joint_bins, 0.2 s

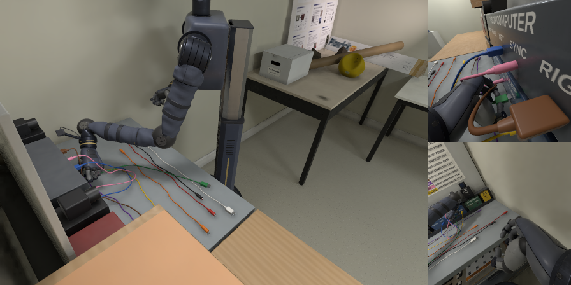R joints -48 18 9 123 89 -45 -15, 253 -147 102, 0 87 -50, 100 1 0, 13, tips 17 27 107, 17 67 108, 6 43 74, -10 40 66, -21 39 59. L joints 17 9 -11 79 -38 -110 141, 487 392 50, 31 41 -86, 70 -71 -9, 5, tips 17 -32 106, 18 -60 108, 6 -44 67, -10 -42 60, -21 -41 53. Torso joints 762. Base. Camera 58 1108 786, -7 -80 -59, -100 4 6

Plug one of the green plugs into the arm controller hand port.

128 128 128 128 128 128 128 35 128 128 128 128 128 128 128 128 128 128 128 128 128 128 128 127 127 128 130 127 127 128 0 128 127 128 128 129 128 128 127 127 128 128 126 128 128 128 128 128 128 128
